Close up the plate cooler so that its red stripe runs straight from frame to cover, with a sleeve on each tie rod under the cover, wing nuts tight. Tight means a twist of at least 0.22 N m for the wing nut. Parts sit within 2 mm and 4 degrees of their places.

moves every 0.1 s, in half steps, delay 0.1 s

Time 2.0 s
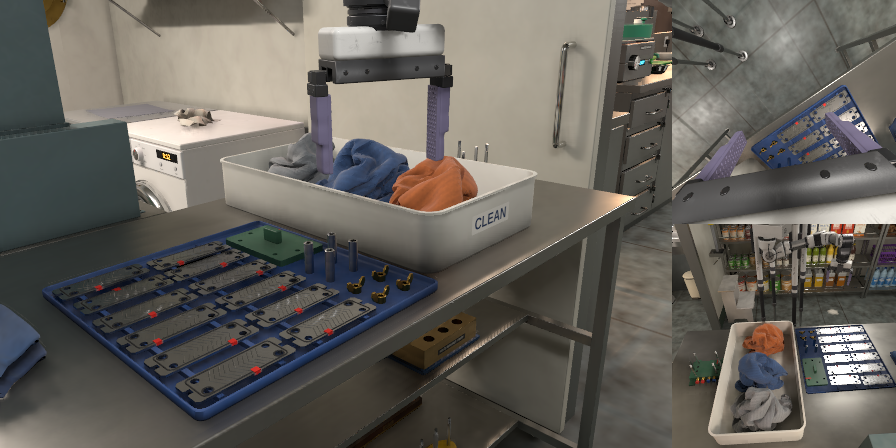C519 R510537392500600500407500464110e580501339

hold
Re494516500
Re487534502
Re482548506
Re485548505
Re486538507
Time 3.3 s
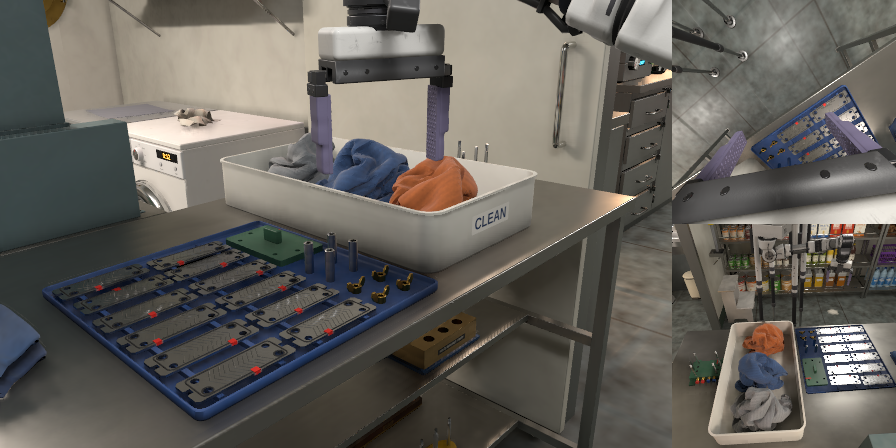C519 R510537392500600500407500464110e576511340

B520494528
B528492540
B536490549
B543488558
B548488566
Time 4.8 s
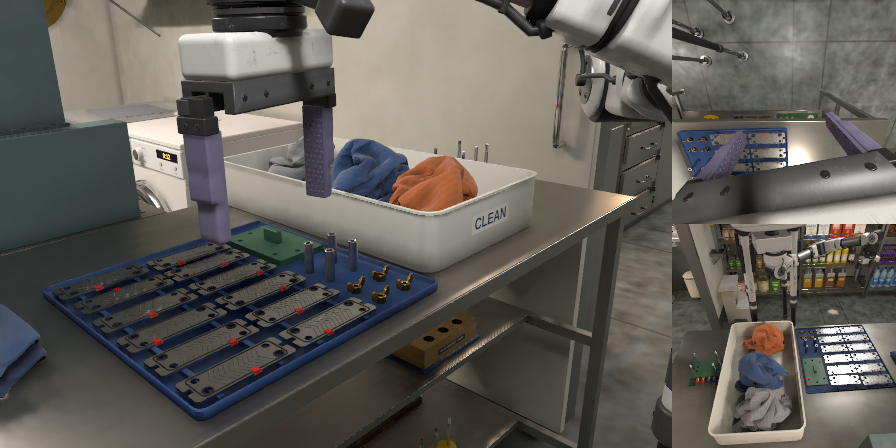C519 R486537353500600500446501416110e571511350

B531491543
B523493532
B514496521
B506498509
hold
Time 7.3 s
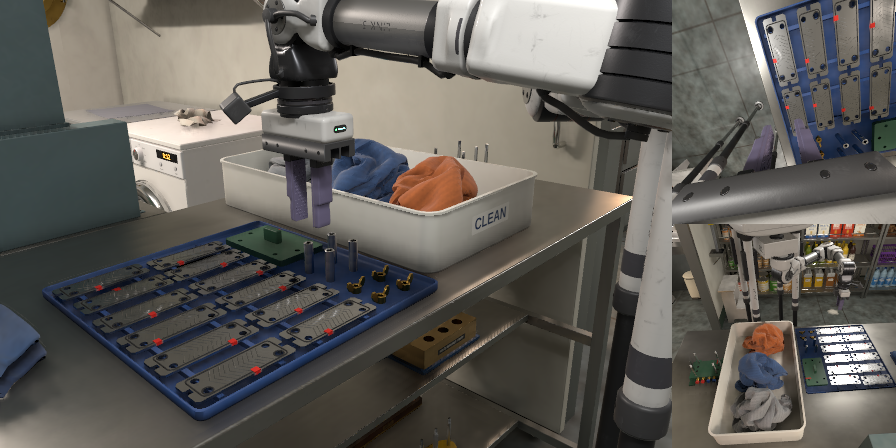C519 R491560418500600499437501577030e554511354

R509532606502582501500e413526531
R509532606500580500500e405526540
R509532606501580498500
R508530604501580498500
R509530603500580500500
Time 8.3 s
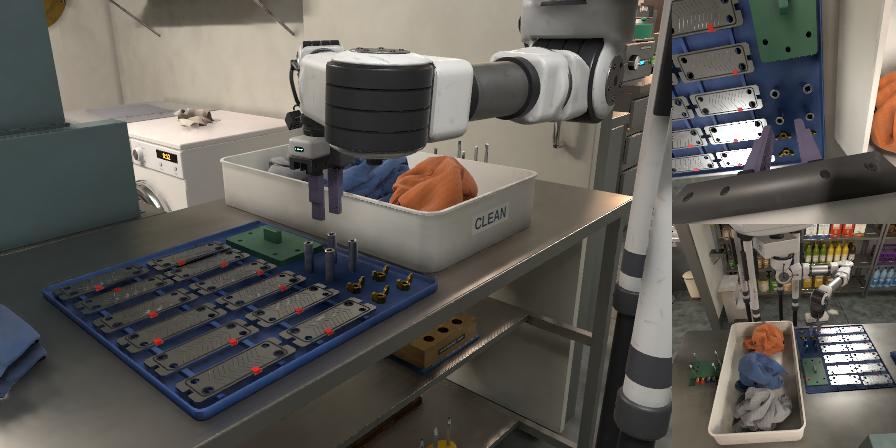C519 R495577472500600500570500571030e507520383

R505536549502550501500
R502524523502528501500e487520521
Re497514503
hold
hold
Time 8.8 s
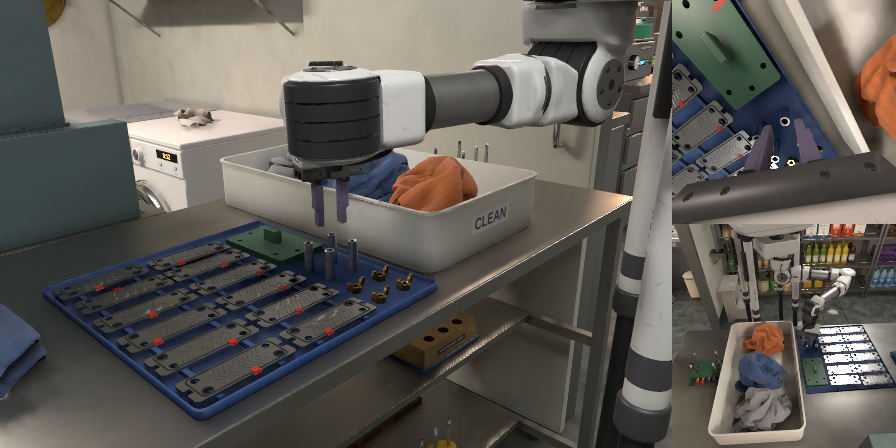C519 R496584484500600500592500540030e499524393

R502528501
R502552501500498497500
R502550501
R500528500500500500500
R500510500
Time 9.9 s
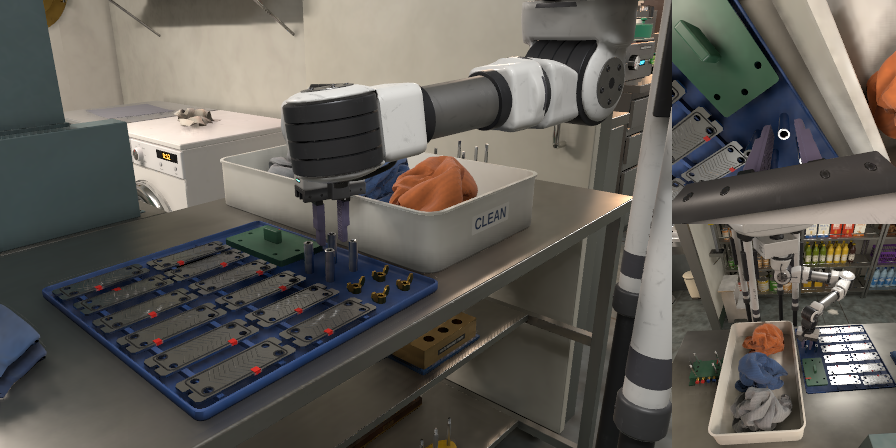C519 R496593484500600500591500540024e499528394

hold
hold
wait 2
R500484500
R500464500
R502430501
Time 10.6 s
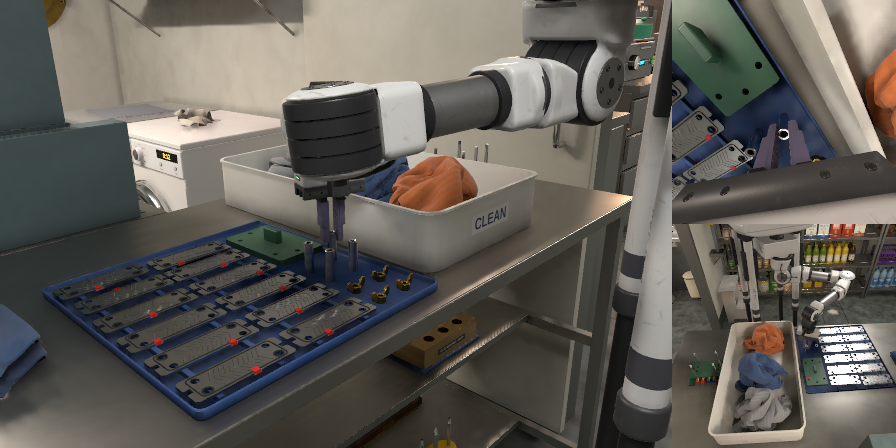C519 R496591484500600500591500540013e499528394

R505402507
R516386524
R529388546e475446547
R543402569
R556418585
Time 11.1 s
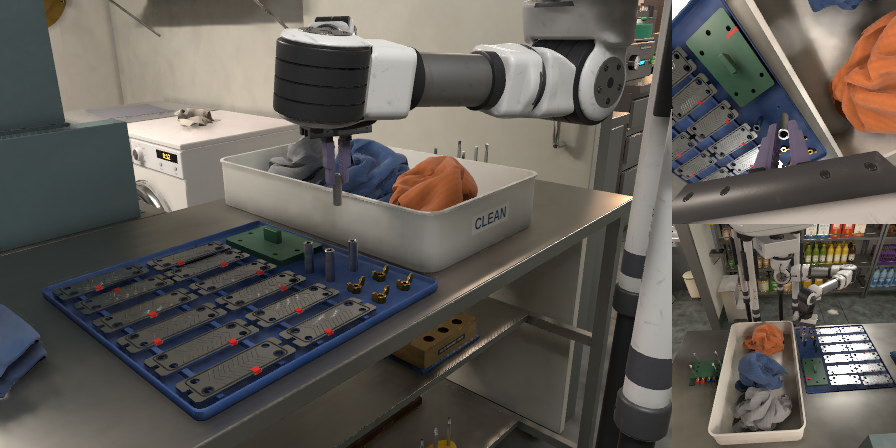C519 R501563493500600500591500540013e494513403

R564432597
R567444603
R570458605
R571470608
R574484611e500478635
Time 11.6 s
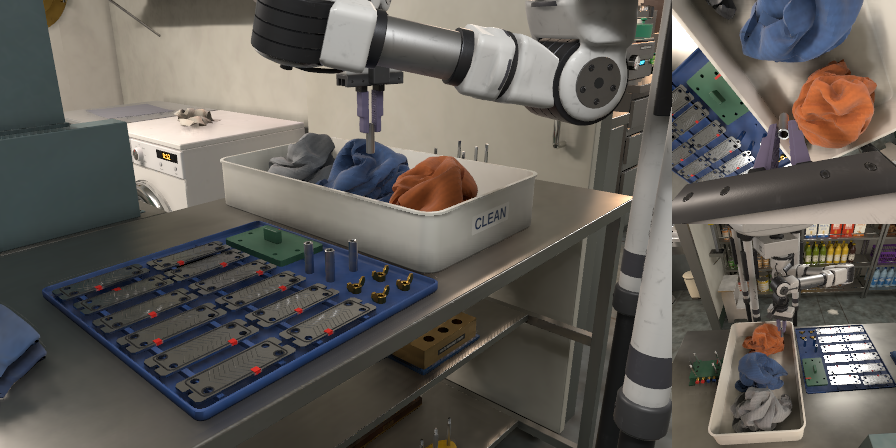C519 R517550517500600499591500541013e488502428

R574494614e509488637
R575502612
R572506612
R572510612
R572514612
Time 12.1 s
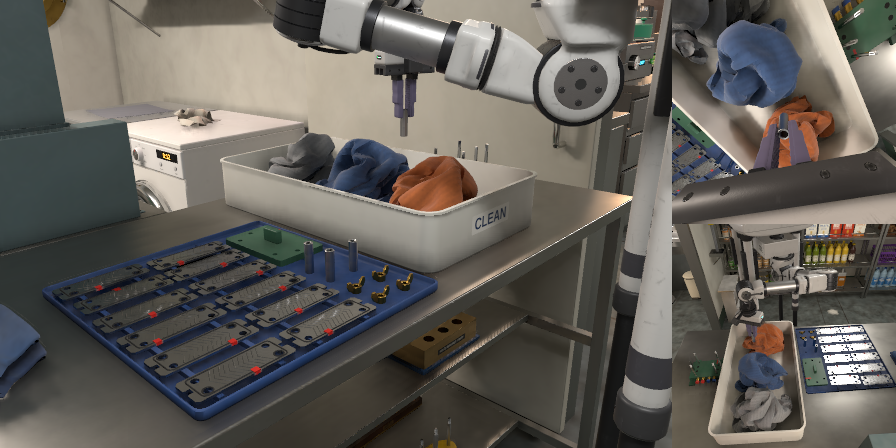C519 R535549546500600499591500541013e491497464

R572516612503500500500
R572518612
R572518612
R572518612
R571520611
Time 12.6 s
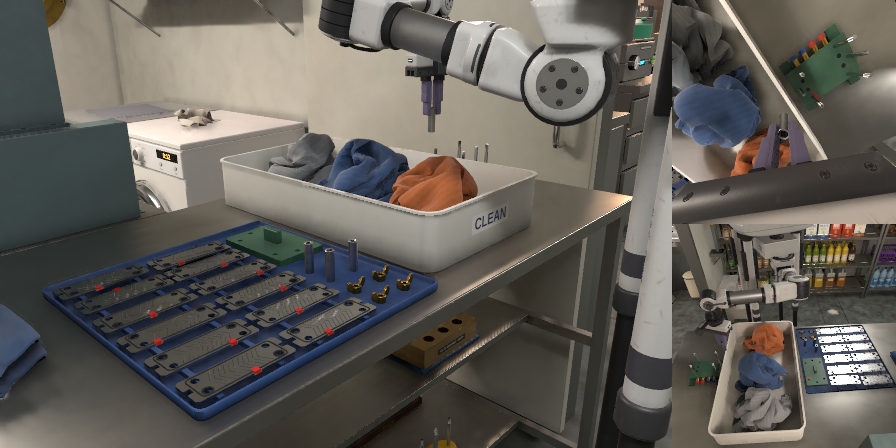C519 R556554578500600499591500541013e510499500

R571520611
R569520610
R566520604
R551522581
R534522556
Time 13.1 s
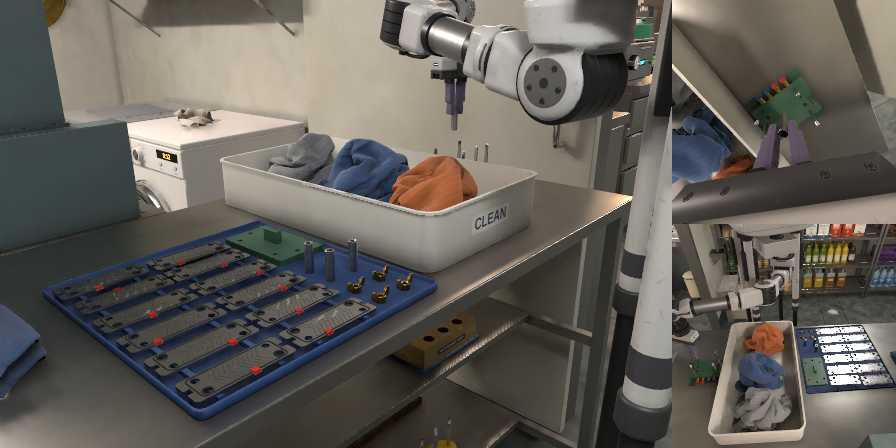C519 R572558603500600499591500541013e532504519

R514514530
hold
hold
hold
R500518500
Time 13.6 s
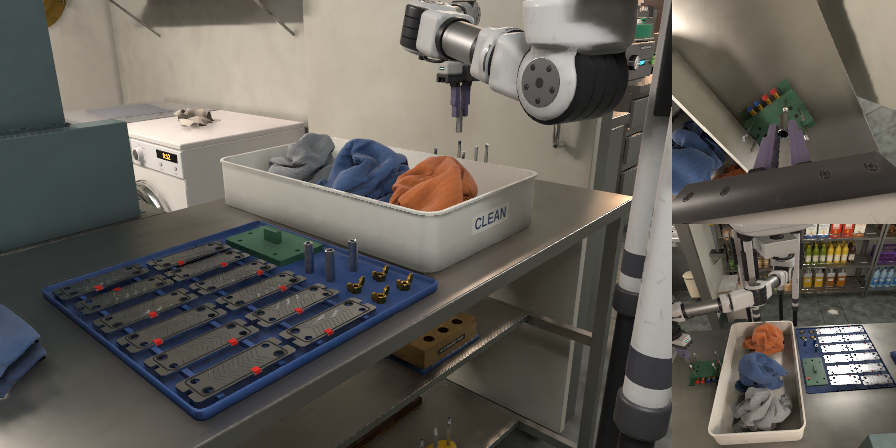C519 R575561608500600500591500541013e542506524

R504532501
R502534501
R502526501
R500536500
R498552499
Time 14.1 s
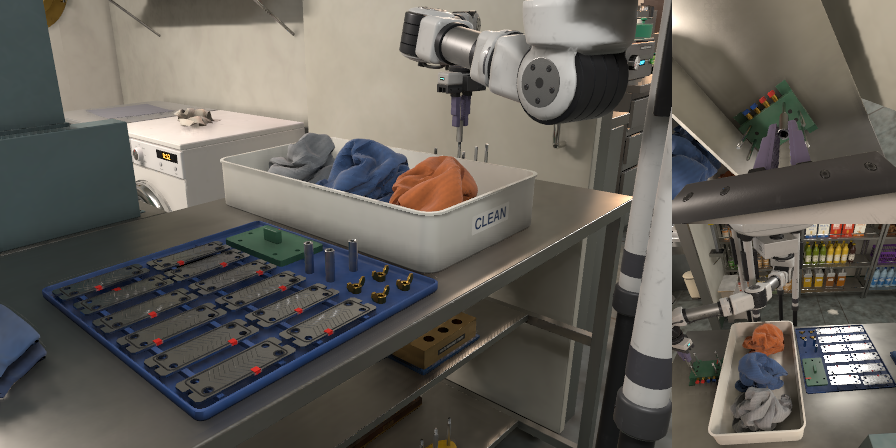C519 R576567608500600500591500541013e542509524

R498560499
R500562500
R499562502
R499558502
R498538499
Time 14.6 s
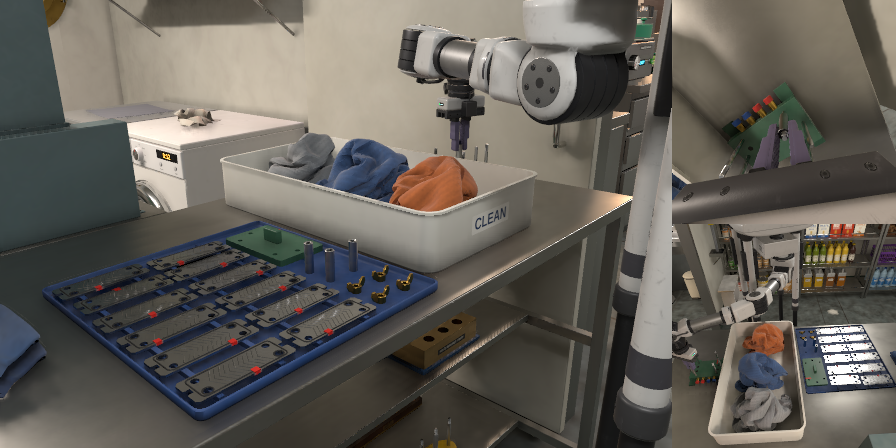C519 R576583608500600500591500540013e541517525

R498518499500500500516
hold
R499502502
hold
hold
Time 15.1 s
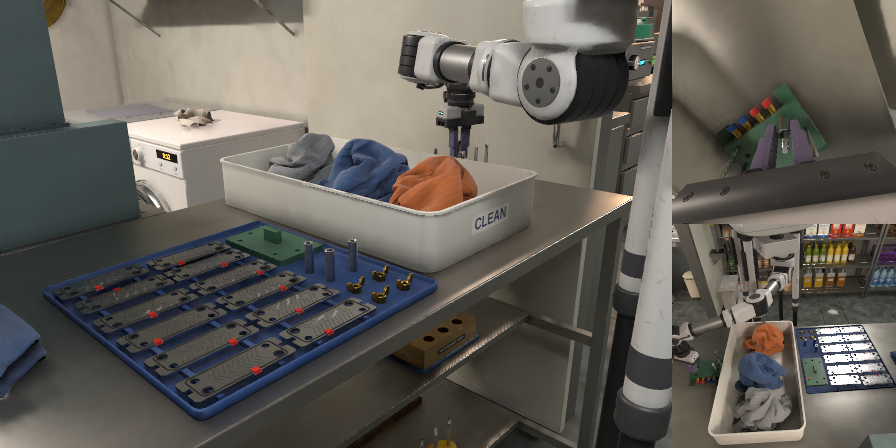C519 R576587608500600500591500541026e541519525

hold
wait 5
R501500498
hold
hold
hold
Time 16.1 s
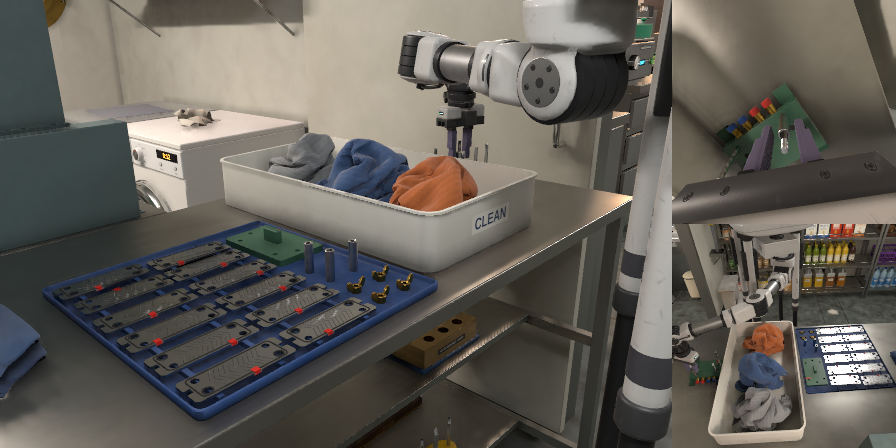C519 R576587608500600500591500540029e541519525

R500466500
R498432499
R492398488
R484388470
R466408439
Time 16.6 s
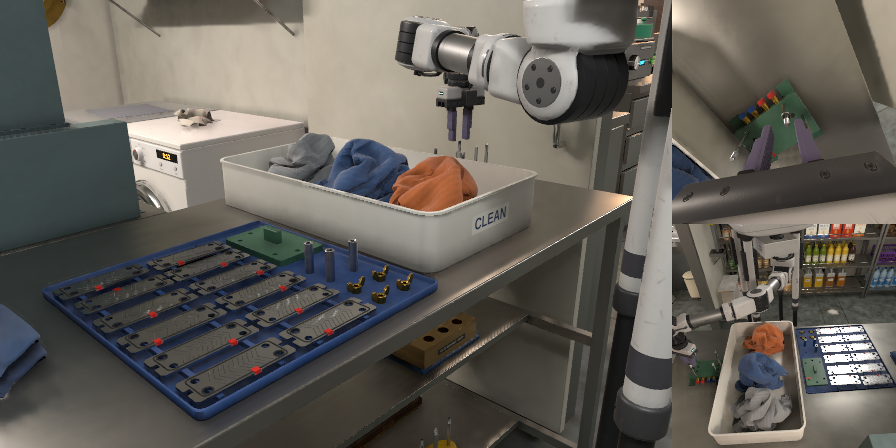C519 R575572606500600500591500541029e540513524

R449442406e396462434
R436472387e383476418
R434486380e390482410
R434494380e399486403
R434496380e410488399
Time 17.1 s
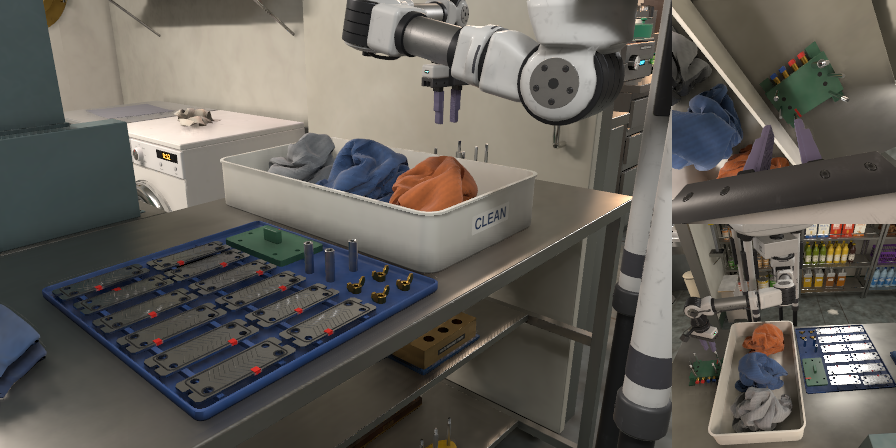C519 R561560581500600501591500541029e515503506

R433498379e420490394
R433496379e428492388
R436496379e437494383
R436496379e445498376
R434496380e453500370
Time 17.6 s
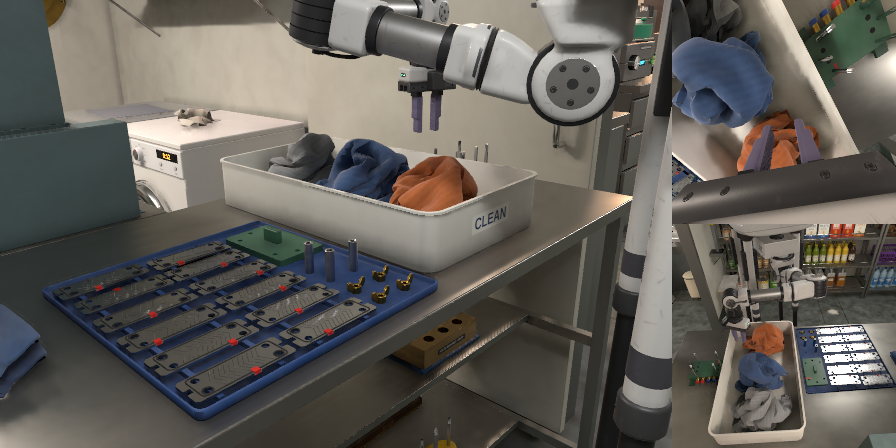C519 R545558550500600501591500541029e495500478

R433498382e463504365
R434498380e474506359
R434500380e485512355
R433504379497500500500e496518351
R434510380e507526351
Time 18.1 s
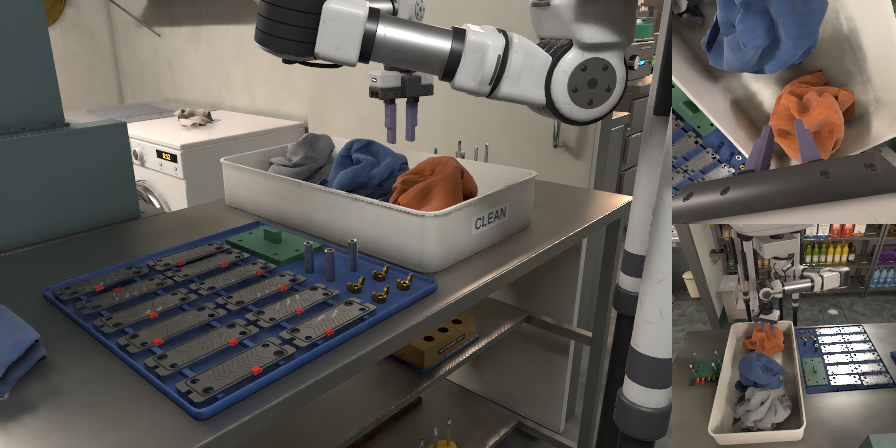C519 R528557519500600501591500541029e487501442

R436520381
R436530384
R436542387
R439554393
R449572406
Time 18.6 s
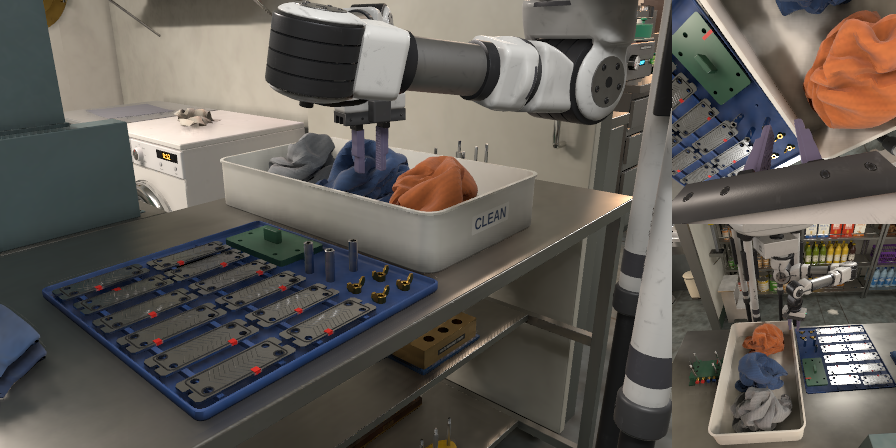C519 R512565489500600500591500540029e494510403

R460586426
R477582456
R489566482
R495536496
R498512499
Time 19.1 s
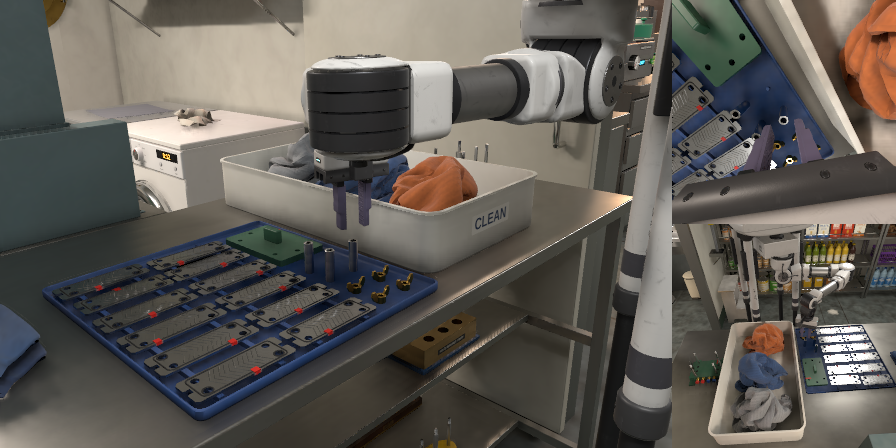C519 R505584475501600500591500540029e505521385

hold
hold
R500526500
R500550500e500532500
R500546500
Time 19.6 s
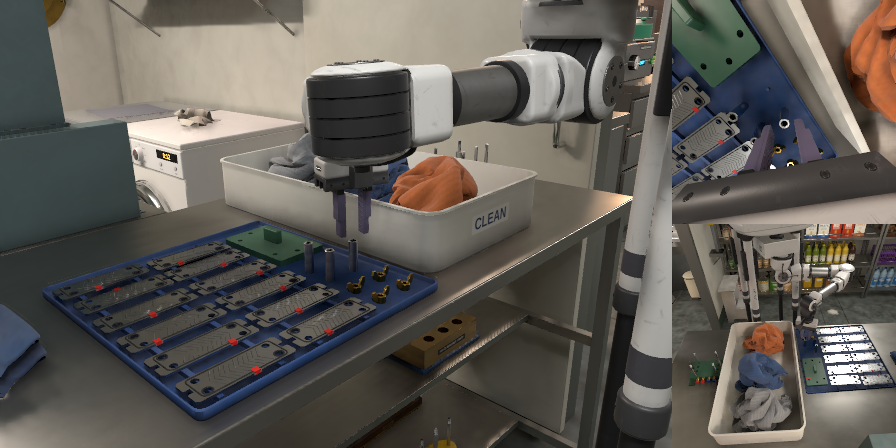C519 R505588475500600500591500540029e505522385

R500526500
R502510501
hold
hold
R500500500500500500477
hold
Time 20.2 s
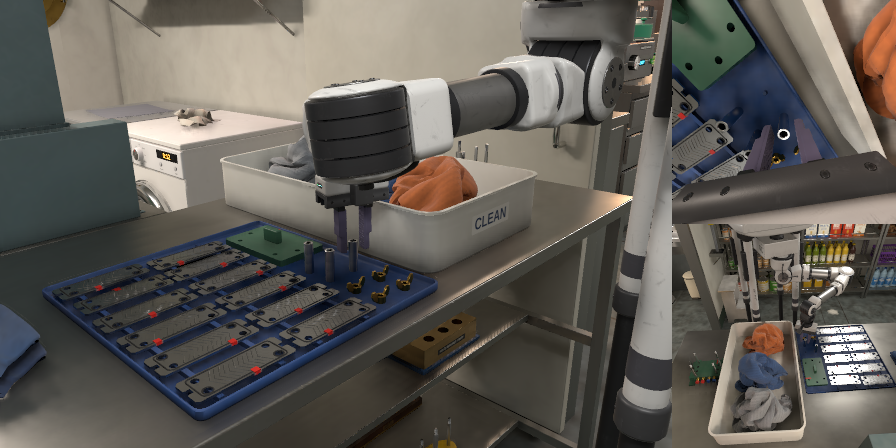C519 R505593475500600500591500540029e505527385

hold
hold
hold
hold
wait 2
R500484500
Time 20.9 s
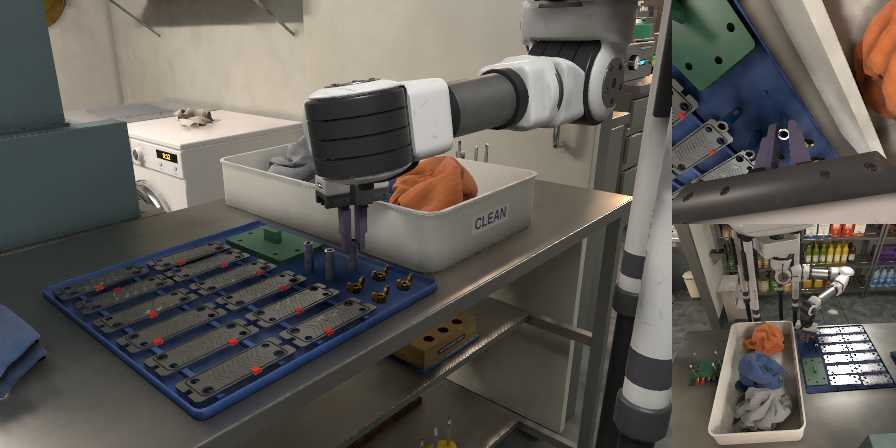C519 R505593475500600500591500540013e505527385

R500464500
R502430501
R505402507
R518388526
R533390547
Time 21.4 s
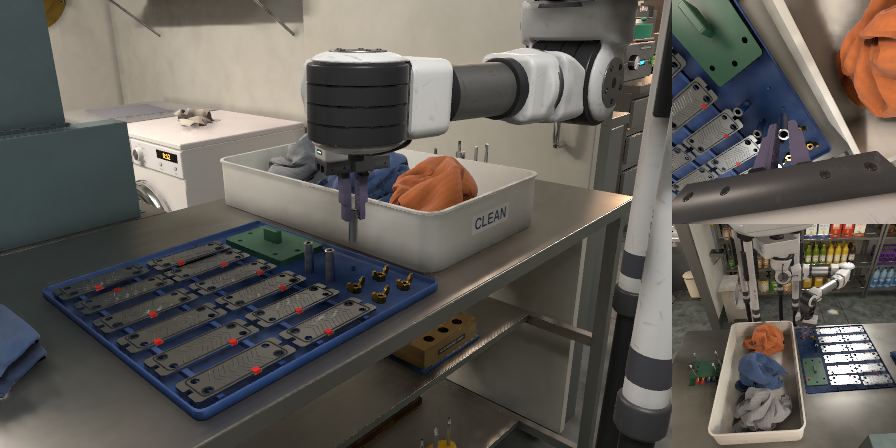C519 R506577476500600500591500541013e504520385

R549402569
R560418583
R568432593e452448620
R573442597
R576456602
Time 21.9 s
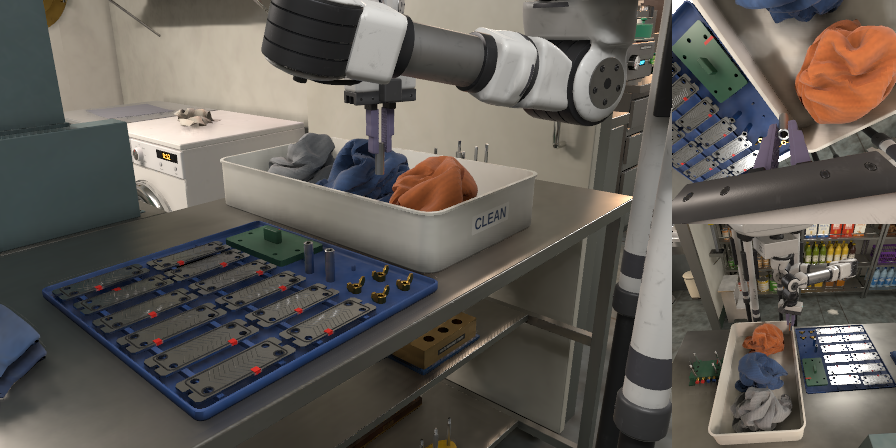C519 R519554496500600499591500541013e494504407

R577472606
R578488609
R578498609e504476646
R579504608e515484645
R579508608e526490641
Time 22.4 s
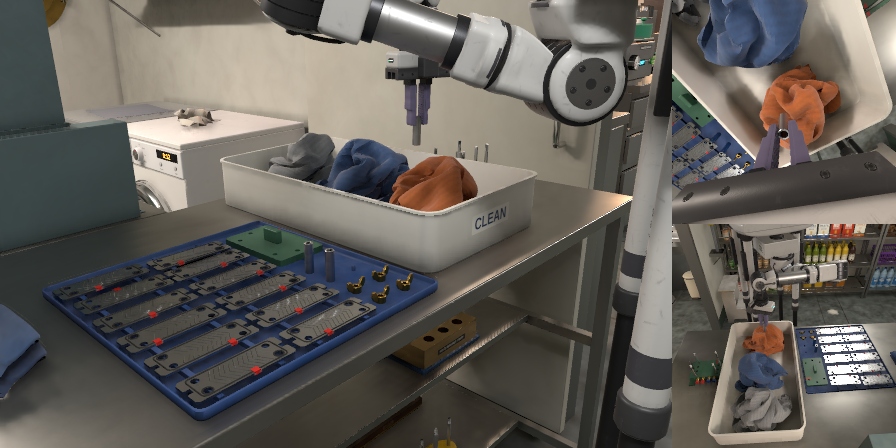C519 R541549527500600499591500541013e491492452

R578514609e536494636
R578518609e545500631
R578520609e553504625
R578520609e560514620
R576522608
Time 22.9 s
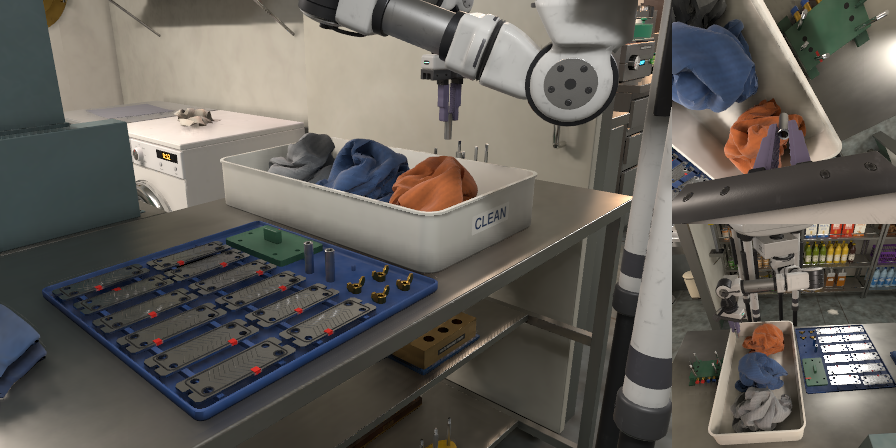C519 R559553552500600499591501541013e500491480

R576524608
R576524608
R576524608
R575524606
R569524601
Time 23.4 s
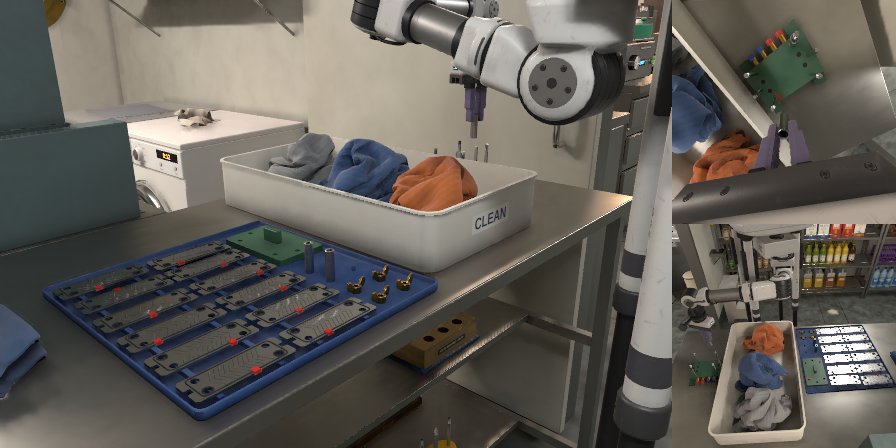C519 R579559580500600498591501541013e520497508

R553526580
R535524554
R515516529
R504508511
hold
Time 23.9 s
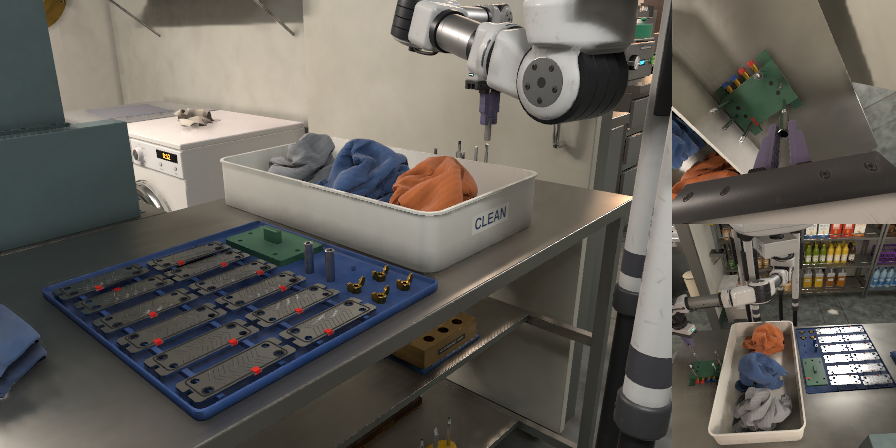C519 R590564595500600499591501541013e538502521

hold
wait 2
R500504500
R500508500501500498500
R500514500
R499520502
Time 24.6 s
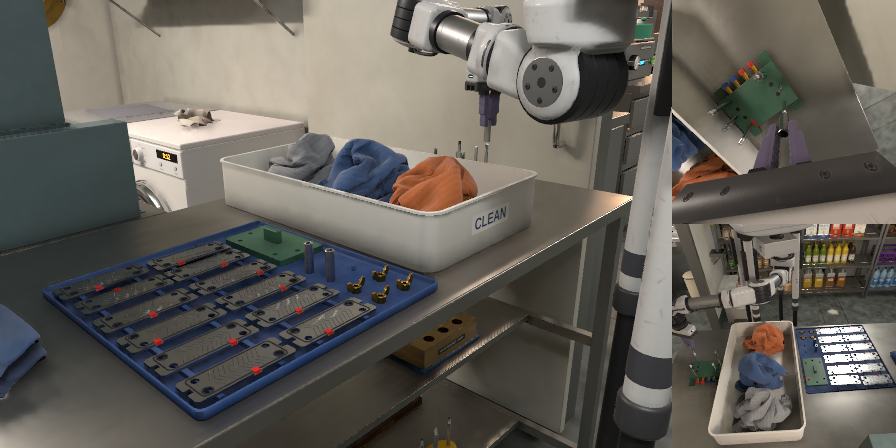C519 R590565595500600500591500540013e537503521

R499536502
R500552500
R500560500
R500560500
R500560500
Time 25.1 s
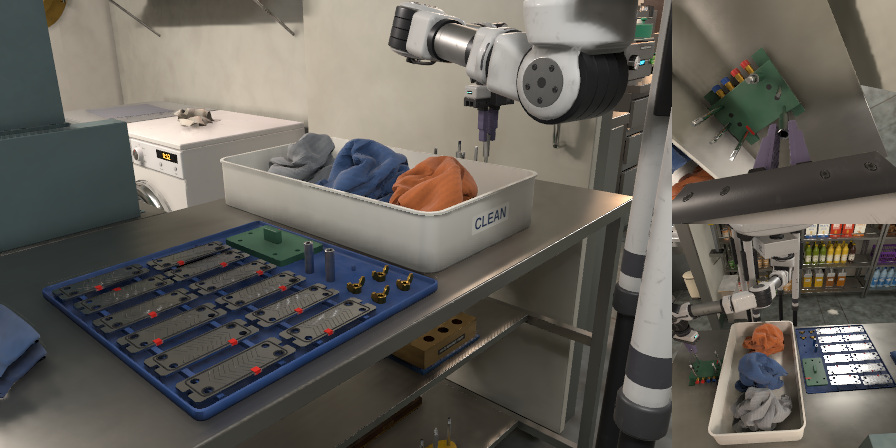C519 R590575595500600500591500541013e537508522

R500558500
R500540500
R500520500500500500516
hold
hold
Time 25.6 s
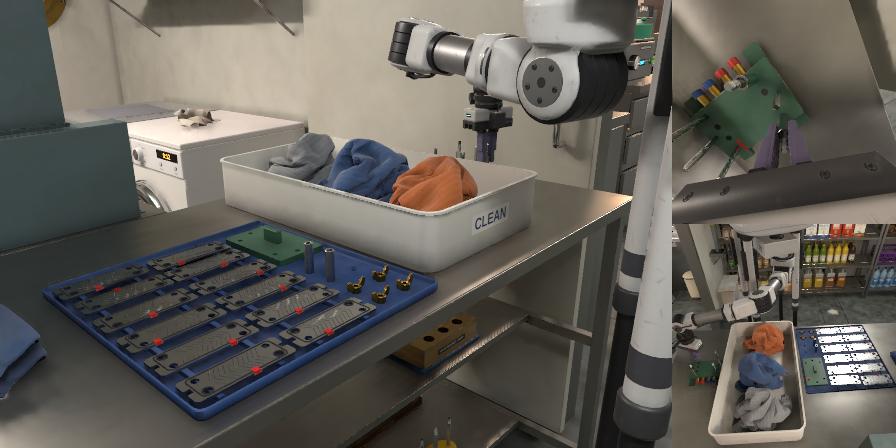C519 R590587595500600500591500541013e537514523

hold
hold
hold
hold
hold
R500470500
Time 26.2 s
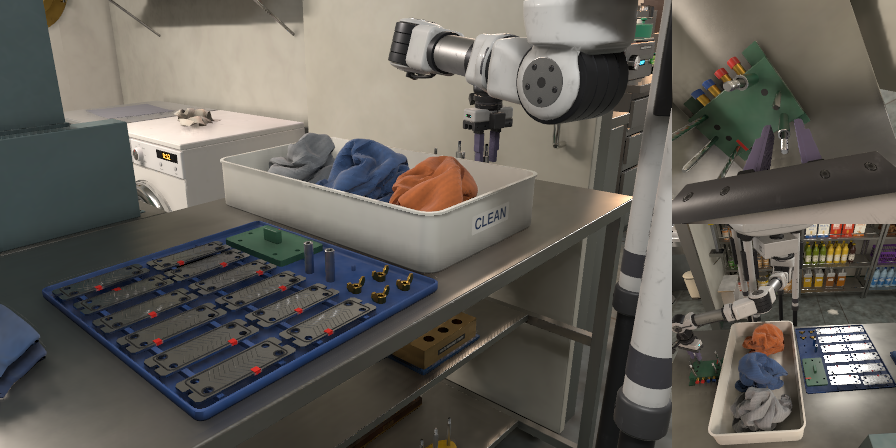C519 R590587595500600500591500541029e537514523

R498436499
R494402492
R484390481
R461404456
R440432432
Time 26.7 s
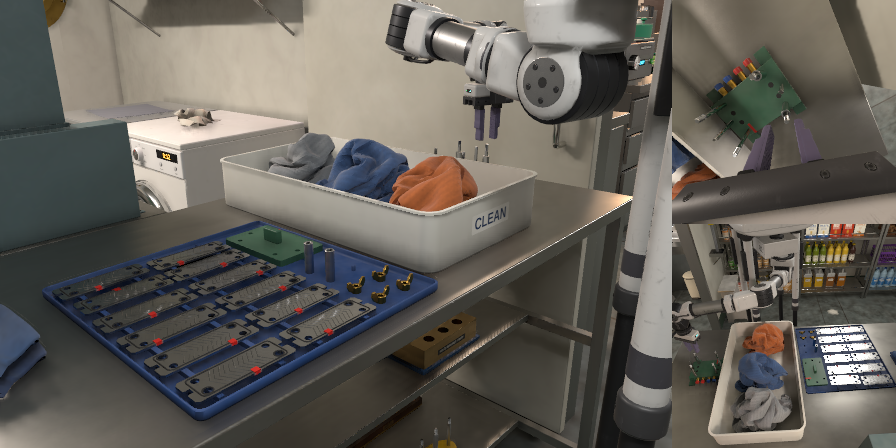C519 R588569593500600500591500541029e535505520

R421462414
R415482406
R413494402
R413496402
R413498402e422494401
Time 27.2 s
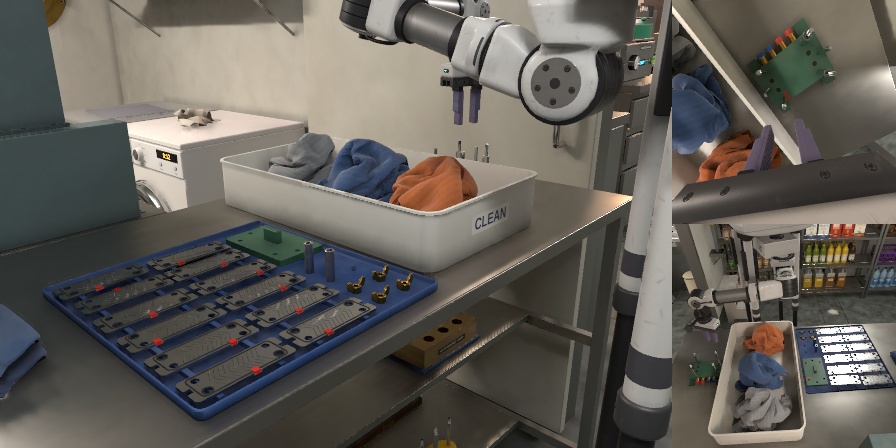C519 R570559572500600501591499540029e513496501

R415498403e428498396
R414498400e436500390
R413498402
R413498402
R415498403
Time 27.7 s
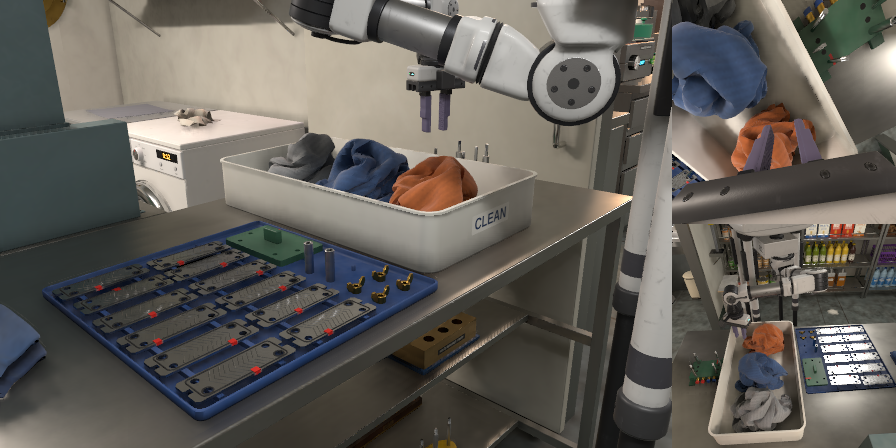C519 R548558546500600501591499541029e495494472

R415498403
R413500402499500502500
R413506402
R415512403
R416520404
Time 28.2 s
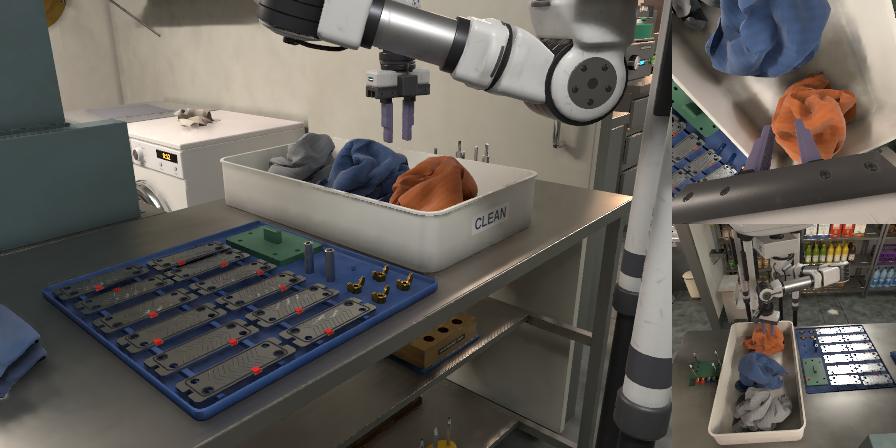C519 R526557521500600501591500540029e489495438

R418530405e515536378
R419540410e521540386
R421550411e528542394
R422554412
R424558414
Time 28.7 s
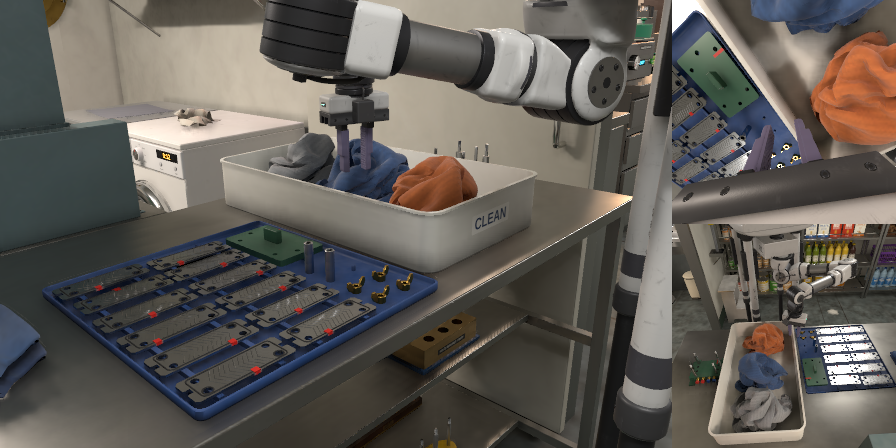C519 R503567494500600500591499540029e496507401

R426558418
R432558423
R450552444
R471544467
R486526485
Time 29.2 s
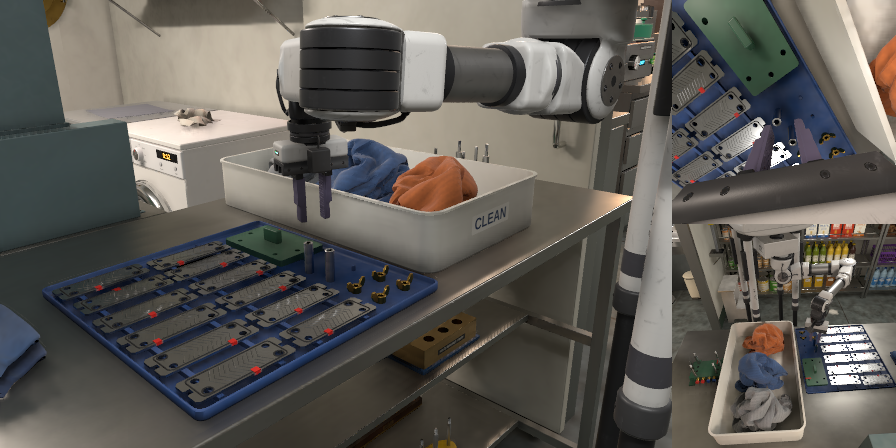C519 R488581476500600500591499540029e503514387

hold
hold
hold
hold
R500528500
R500550500
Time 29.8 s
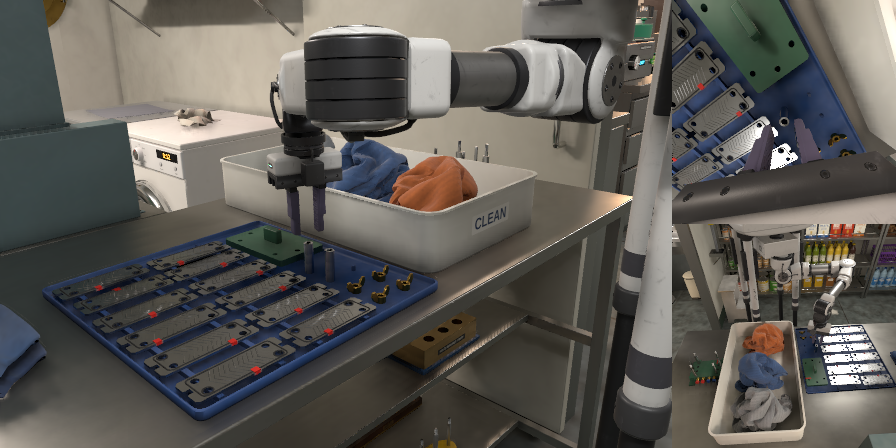C519 R486584474500600500591500540029e504515386

R499548502
R499526502
R500510500
R500502500
hold
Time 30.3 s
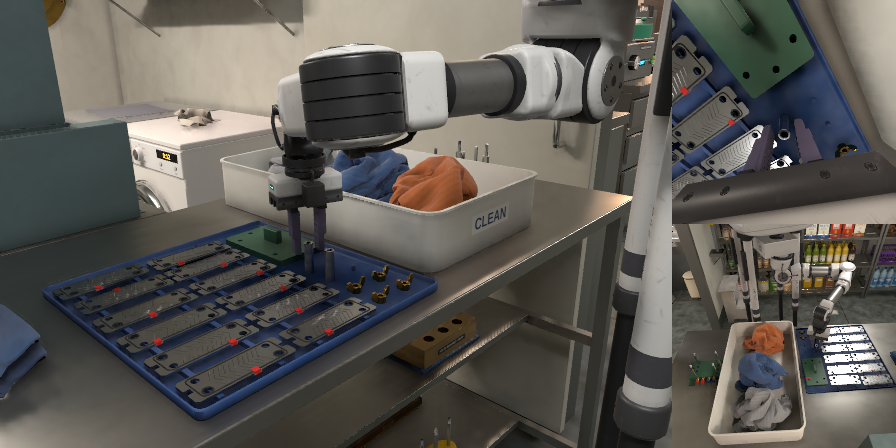C519 R486593475500600500591500540029e503519387

R500500500500500500477
hold
hold
hold
hold
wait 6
